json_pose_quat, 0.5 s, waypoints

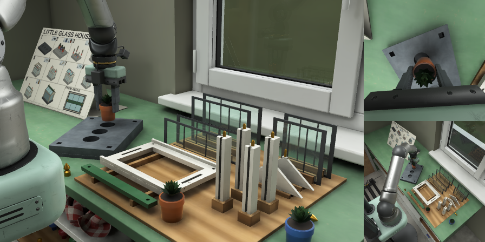R 520 393 867, 0 0 -100, 32 -95 0, 46. Camera -117 -582 1209, 66 68 -32, 72 -69 0
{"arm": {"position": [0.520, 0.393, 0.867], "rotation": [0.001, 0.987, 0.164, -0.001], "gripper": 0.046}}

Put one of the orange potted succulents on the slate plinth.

{"arm": {"position": [0.522, 0.400, 0.857], "rotation": [0.000, 0.986, 0.164, 0.000], "gripper": 0.036}}
